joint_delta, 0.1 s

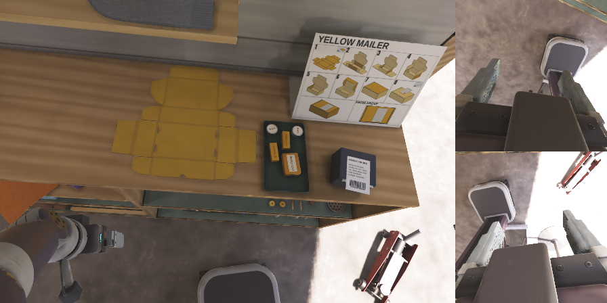R joints 50 19 13 110 0 38 -50, 287 -468 280, 0 0 -100, 0 -100 0, 94. L joints 36 22 26 104 0 28 -35, 350 393 211, 0 0 -100, 0 -100 0, 94. Torso joints 855. Base. Camera 299 158 844, 36 -12 -93, -11 -99 8

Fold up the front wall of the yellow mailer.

R495495500505498498507500 L504506499493503503494500 B510523493
